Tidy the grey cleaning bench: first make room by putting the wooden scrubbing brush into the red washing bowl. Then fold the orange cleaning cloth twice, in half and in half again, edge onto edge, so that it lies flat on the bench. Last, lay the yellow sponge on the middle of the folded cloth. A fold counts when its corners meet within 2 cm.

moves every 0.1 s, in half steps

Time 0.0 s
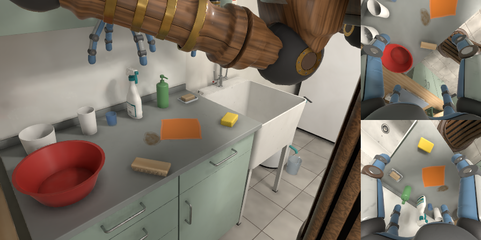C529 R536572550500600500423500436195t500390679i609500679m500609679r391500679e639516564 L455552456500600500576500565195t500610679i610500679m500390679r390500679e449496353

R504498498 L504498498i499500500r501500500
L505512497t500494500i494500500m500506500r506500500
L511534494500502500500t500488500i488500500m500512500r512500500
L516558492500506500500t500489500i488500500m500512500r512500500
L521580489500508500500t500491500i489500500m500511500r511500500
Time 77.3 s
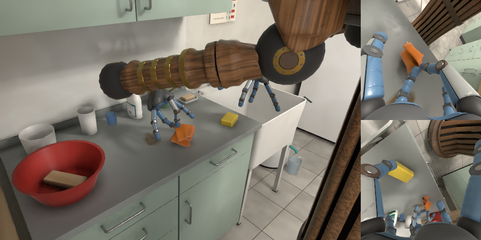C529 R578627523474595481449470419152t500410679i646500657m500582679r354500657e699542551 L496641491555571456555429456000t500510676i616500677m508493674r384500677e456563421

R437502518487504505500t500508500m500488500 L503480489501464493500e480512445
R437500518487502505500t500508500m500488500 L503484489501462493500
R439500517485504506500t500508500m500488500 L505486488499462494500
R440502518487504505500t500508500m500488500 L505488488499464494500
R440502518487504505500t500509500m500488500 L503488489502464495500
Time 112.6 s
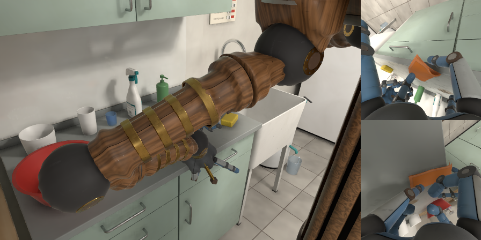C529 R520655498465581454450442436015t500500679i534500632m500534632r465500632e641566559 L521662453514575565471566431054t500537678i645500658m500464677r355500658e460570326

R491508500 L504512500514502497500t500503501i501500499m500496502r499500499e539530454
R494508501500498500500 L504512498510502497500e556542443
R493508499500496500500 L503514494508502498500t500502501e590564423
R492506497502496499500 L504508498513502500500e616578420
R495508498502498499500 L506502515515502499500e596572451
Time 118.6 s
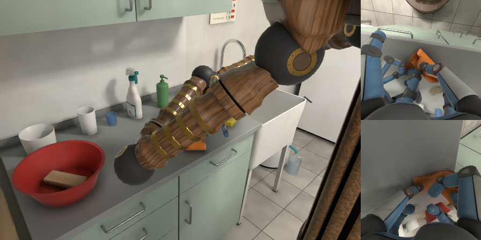C529 R516661498468582453453443433015t500500678i534500632m500534632r465500632e634570557 L520646479500599512506512401000t500510681i619500676m499494682r383500676e470607381

Rt500493504 L496504540468494499500i497500501e472446614
L497506538470496500500e475442602
L499504528479496500500e484454572
hold
hold
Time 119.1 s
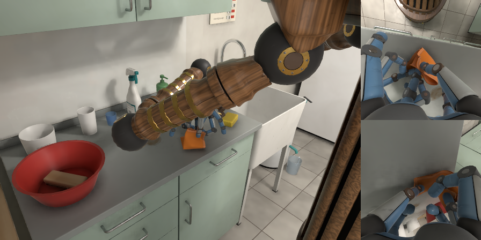C529 R516661499468581450453441434014t500500678i534500632m499534632r465500632e634571557 L520647486500600495509495401000t500510681i616500677m500493682r385500677e465595403

Rt500492504
Rt500492504m501501500
L496502502
R504492500m502501500
R507478512e505476509
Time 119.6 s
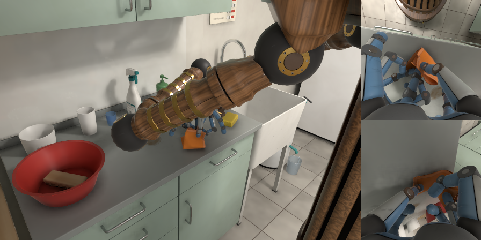C529 R516660500469581450452442434017t500497680i534500632m500534632r465500632e634571557 L520647486499600495509495400000t500510681i616500677m500493682r385500677e465595403

R515462533e521466514 L497504499
R525450552t500499501e541468514
R542444562t500505497e559468514
R556440563t500507497e572466512
R567438558t500505497m502501501e582466509
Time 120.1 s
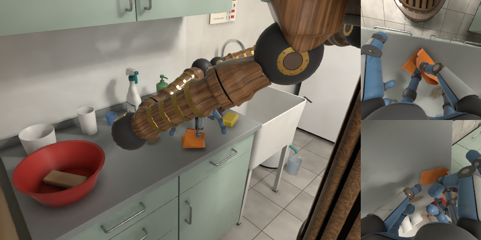C529 R526647516469582453452443433016t500498680i534500632m499534632r465500632e645561561 L520647486499600495508495400000t500510681i616500677m500493682r385500677e465595404

R576438546501498506500e588468503
R580444544t500501499e589472498 Lt500473482i499500500m500540472
R581448546501498502500m499500500e583470495 L501500497496500497500t500479487i498500501m500531481r502500500
R582458547511496494500e564452498 L499506507487500498500t500485491i498500501m500523487e497480533
R583468551522494486500e542426503 L496514518476500497500i499500501r501500500e493454567
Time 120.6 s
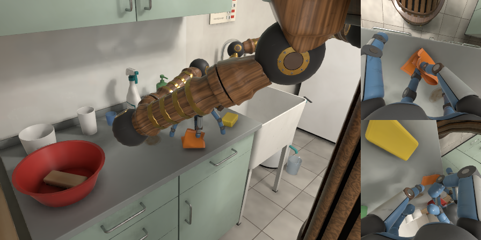C529 R548634529470586458453448429015t500500679i534500632m500535632r465500632e669550561 L520649487501599487509487401000t500510681i614500678m500492683r387500678e465593406

R583476554527494483500e530416502 L496518522470500498500r499500500e497444585
R581480555529494482500e527416499 L495518525467500497500t500484491i501500500m500525486e506444588
R581480550529494482500e521422498 L496516522467500497500t500481489i501500499m500529483r499500500e514448586
R577480547529494482500e520428494 L497518520470500498500e522454581
R563484537524494485500e511444494 L498520517470500498500t500485491m500524487e530458579
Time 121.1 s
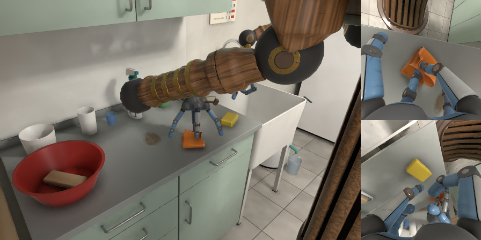C529 R571629545485597481451477416015t500500679i534500632m500535632r465500632e679528560 L519654493503590456508456411000t500510681i614500677m500492683r385500677e468579430

R543488525515496490500e504462495 L497520515469500496500e538464580
R521494514508498494500 L497520515471500497500t500484491m500525486e544468579
L498518513472500499500t500481489i501500500m500529483e550476573
R501498497502500499500 L498512505481500499500t500484491i500500501m500524487e539488547
hold
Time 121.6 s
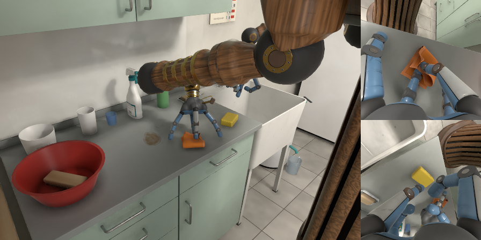C529 R575628548489598486451483414015t500500679i534500632m500535632r465500632e681522559 L518658496506576435507435424000t500510681i616500677m500492683r385500677e478571448

L500498496i499500500
hold
R498498496
hold
Li501500500
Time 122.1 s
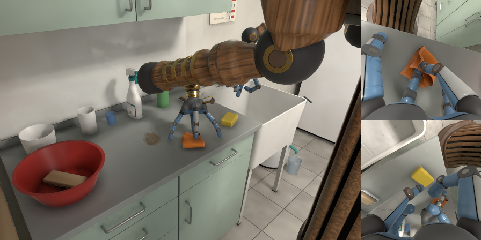C529 R575628548489598486451483414015t500500679i534500632m500535632r465500632e681522559 L518658496505577436507436424000t500510681i615500677m500492683r385500677e478571448

R499498498 L498498496
R498498496
hold
hold
hold
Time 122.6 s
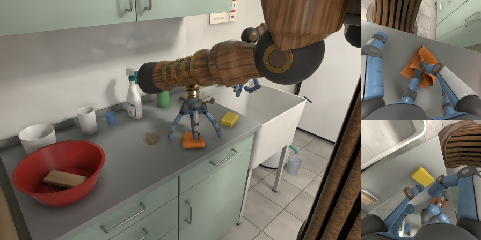C529 R575628548489598486451483414015t500500679i534500632m500535632r465500632e680522559 L518658496505577436507436424000t500510681i616500677m500492683r385500677e478571448

L501500502491500500500e523490526
L499498507483500498500e541478551
L498498510480500497500t500483491m500526486e550478555
L497496511481498499500t500485491m500524487e553488549
L497496504489500501500t500482489m500528484e536496530
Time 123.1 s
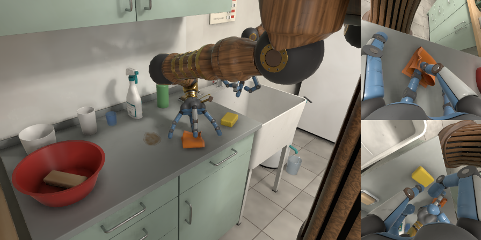C529 R575628548489598486451483414015t500500679i534500632m500535632r465500632e680522559 L518658498507566425506425435000t500510681i616500677m500492683r385500677e487567458

Lt500485491m500524487
hold
hold
L500496496e506496508
L501494493t500492494i507500497m500516491r493500496e504490507
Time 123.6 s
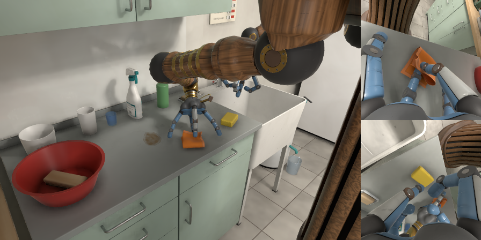C529 R575628548489598486451483414015t500500679i534500632m500535632r465500632e680522559 L517657498506566425506425435000t500510681i616500677m500492683r385500677e488566459

L503492492t500505497i519500490m500498496r483500491e501486506
L502492490t500516500i522500487m500484497r477500486e501484506
L500490491t500518501i516500489m501479498r484500490e501484506
L499490494t500514500i511500491m501479499r485500489e505484509
L497494508t500505499i510500492m500491499r490500492e520486521
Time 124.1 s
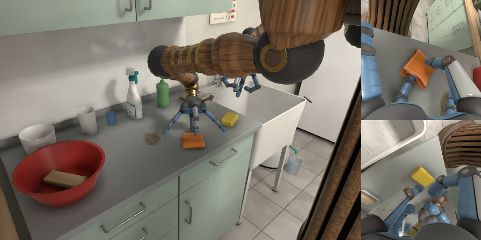C529 R575628548489598486451483414015t500500679i534500632m500535632r465500632e680522559 L518655497506566425506425435035t500528679i640500662m500473679r358500661e486561460

L498494526t500500499r493500494e536494529
L498494535t500499500e544504531
L498492535
L497482529509500500500
L498470522517500502500
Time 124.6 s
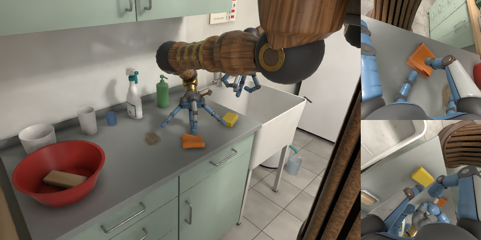C529 R575628548489598486451483414015t500500679i534500632m500535632r465500632e680522559 L517652507506569428506427432035t500527679i646500658m500472679r354500657e493559465

L495462507526500502500
L496460493533500503500
L494466480535500502500e423442448
L496474475535500502500e430450444
L497478472533498503500e430472431
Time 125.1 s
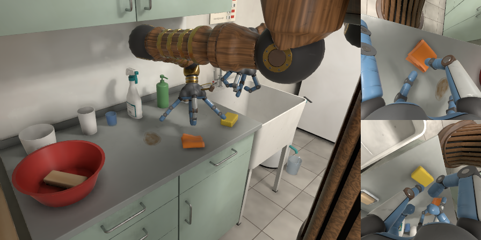C529 R575628548489598486451483414015t500500679i534500632m500535632r465500632e680522559 L516644505503588452508452413035t500527679i646500658m500472679r354500657e473543453

L496482471534498500500
L496484471532500501500
L497482472530500500500
L498490483518500500500
L499496494
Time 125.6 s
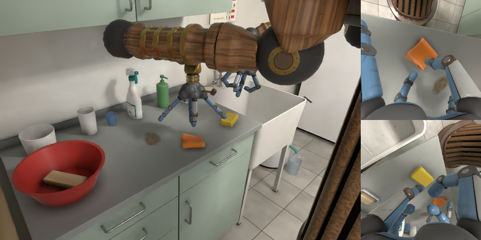C529 R575628547489598487451483414015t500500679i534500632m500535632r465500632e681522559 L515641500502597475508475404035t500527679i646500658m500472679r354500657e459538436

hold
L501500497
L500500496500496500500t500503500m500497500
L499502494501484502500t500509500m500491500
L499504494505470504500t500514500m500486500
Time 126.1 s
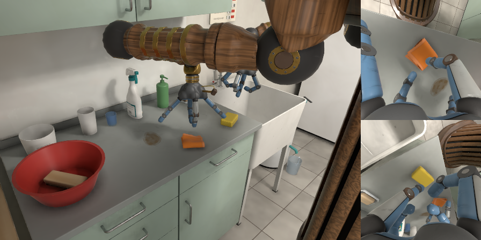C529 R575628548489598486451483414015t500500679i534500632m500535632r465500632e680522559 L515642500503597475517475405046t500533679i646500658m500467678r354500657e459538435

L500506496506464506500t500513500m500487500e495504491
L500506496505464504500
L500506496506464503500t500503500
L498506496507464505500e490500485
L497504495506464506500
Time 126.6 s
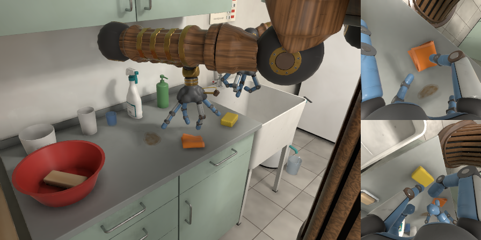C529 R575629548489598486451483414015t500500679i534500632m500535632r465500632e681522559 L515644500505598482551482416067t500543679i646500658m500457679r354500657e456538431

L499504494505464504500
L500504496506464503500
L502508495507464505500
L500508496506466506500
L500506496505466504500e495500491
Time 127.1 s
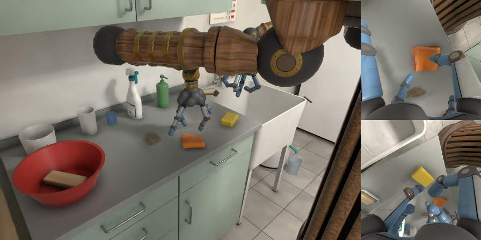C529 R575628548489598486451483414015t500500679i534500632m500535632r465500632e681522559 L515646499506599489578489438067t500543679i646500658m500457679r354500657e454540427

L500506496505464504500
L500506496506464506500
L502506495507464505500
L499504494507464505500
L499506494506464506500e497504495
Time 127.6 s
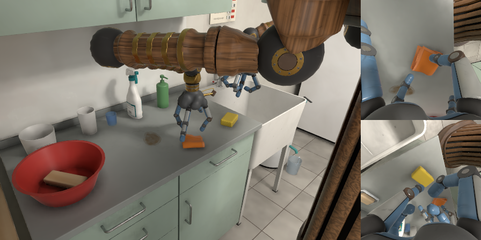C529 R575628548489598486451483414015t500500679i534500632m500535632r465500632e681522559 L515648499503600496595496470067t500543679i646500658m500457679r354500657e453541424

L500508496505466504500
L501510497505468504500
L500514496505472504500
L502520495504484503500
L500522496e505512504
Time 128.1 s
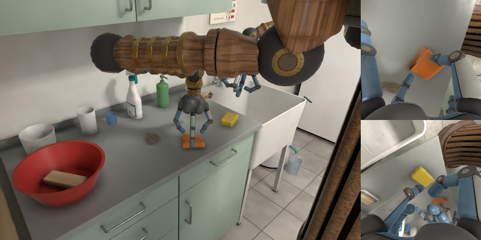C529 R575628548489598486451483414015t500500679i534500632m500535632r465500632e681522559 L515653499500600500600500494067t500543679i646500658m500457679r354500657e453544423

L501524497
L501526497
L500526496500500500500
L498520496
L499512498
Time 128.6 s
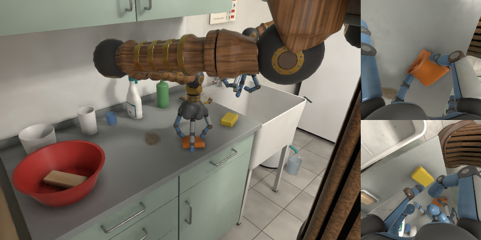C529 R575628548489598486451483414015t500500679i534500632m500535632r465500632e680522559 L515659499500600500600500493067t500543679i646500658m500457679r354500657e454548424

hold
hold
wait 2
L500500496
L500502496
L501502497
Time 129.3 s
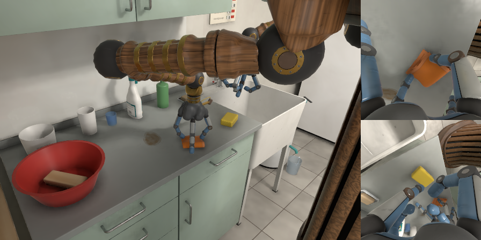C529 R575628548489598486451483414015t500500679i534500632m500535632r465500632e680522559 L515660499500600500600500493067t500543679i646500658m500457679r354500657e454549424

L499502498
hold
hold
hold
L500500500500494500500
L500500500500490500500
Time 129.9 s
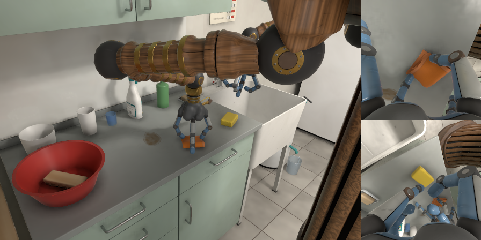C529 R575628548489598486451483414015t500500679i534500632m500535632r465500632e680522559 L515660499500600500600500496067t500543679i646500658m500457678r354500657e454550424

L500500500500488500500m500500501
L499502503500488500500
L499500503501488502500m500500501
L501500502501488502500
hold
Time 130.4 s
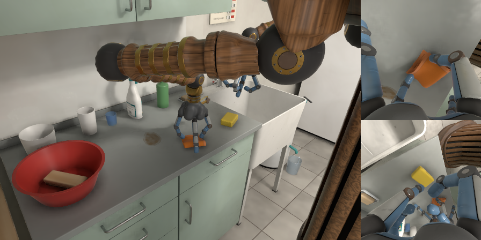C529 R575628548489598486451483414015t500500679i534500632m500535632r465500632e680522559 L515660500499600500600501507066t500543679i646500658m500457679r354500657e455551425

L499500498502498499500m500499500
Lt500500501
hold
L501498497
L499486498
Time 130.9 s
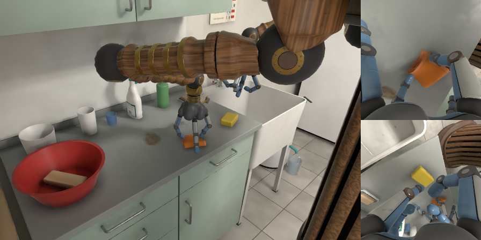C529 R575628548489598486451483414015t500500679i534500632m500535632r465500632e680522559 L515660500500600500600500508066t500543679i646500658m500457679r354500657e454551424

L499474498t500501500
L501468493
L501468481e492476493
L503474467
L503482453500502500500
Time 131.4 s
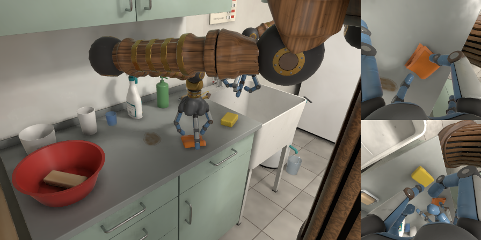C529 R575628548489598486451483414015t500500679i534500632m500535632r465500632e681522559 L515652495500600501600500507067t500544679i646500658m500457679r354500657e452546421

L503488446
L505492445
L503494455
L503494467497502499500e495494487
L501496481e497494495
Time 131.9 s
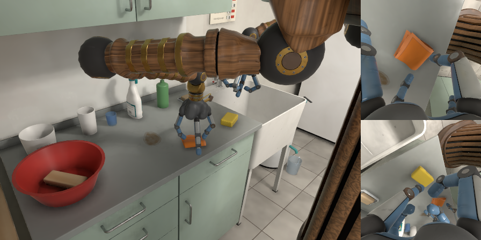C529 R575628548489598486451483414015t500500679i534500632m500535632r465500632e681522559 L516650484500600500600500506067t500544679i646500658m500457679r354500657e448545413

Le501498502
L501500497500500500500
hold
L500500496500498500500
L502508499500494500500
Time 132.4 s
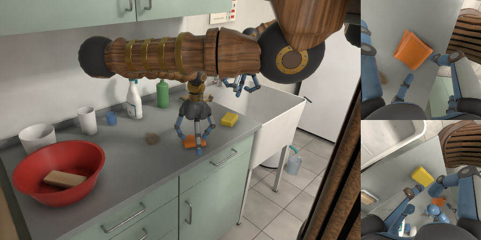C529 R575628548489598486451483414015t500500679i534500632m500535632r465500632e680522559 L516651484500600500600500507067t500544679i646500658m500457679r354500657e448545413

L504518500500490500500
L505522502500488500500
L504520503500488500500
L500516500500492500500e503510505
L499512498502496499500
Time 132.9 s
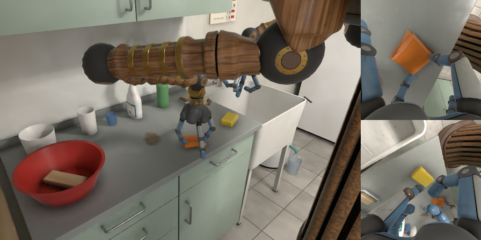C529 R575628548489598486451483414015t500500679i534500632m500535632r465500632e680522559 L517656485500600499599500517067t500544679i646500658m500457679r354500657e450549414

L498510501503494501500
L499508503501492502500
L499510503500494500500
L499510503500494500500
L498508501500494500500
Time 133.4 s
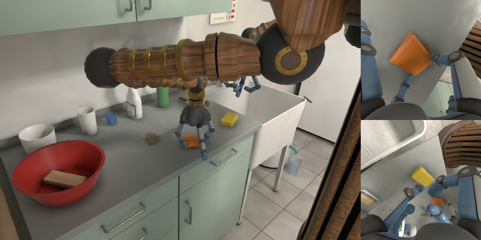C529 R575628548489598486451483414015t500500679i534500632m500535632r465500632e680522559 L517659486500600500597500523067t500543679i646500658m500457679r354500657e450552415

L500506500
L499508498
hold
Lm499500500
hold
R499498498
hold
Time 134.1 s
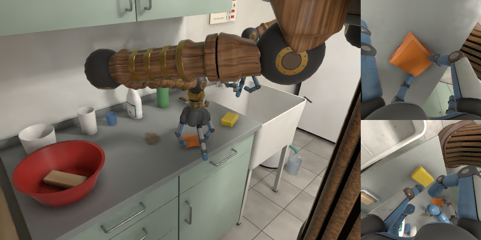C529 R575628548489598486451483414015t500500679i534500632m500535632r465500632e680522559 L517660486501600500597499523066t500542679i646500658m500457679r354500657e450553414

hold
L500492496t500502501
L500476496e497482504
L501462497e495472503
L501452497m501500500e496474500
